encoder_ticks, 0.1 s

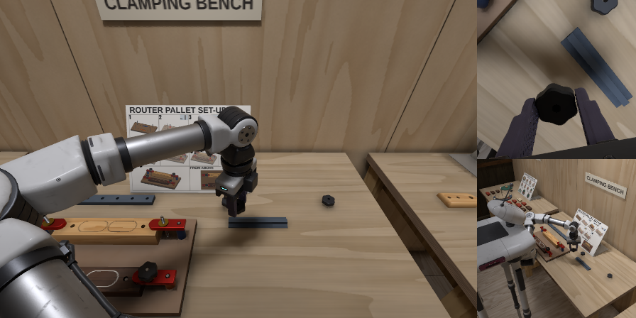R joints -63 109 83 120 70 86 -118, 651 2 143, 1 -1 -100, 87 -48 1, 40. Torso joints 554. Base. Head 0 37. Camera 257 0 580, 80 0 -60, 0 -100 0
1327,3293,2994,3409,2847,3021,708,40,554,0,0,2048,2048,2465

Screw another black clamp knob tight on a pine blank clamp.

1271,3271,2982,3407,2859,3044,568,30,555,0,0,2048,2047,2465
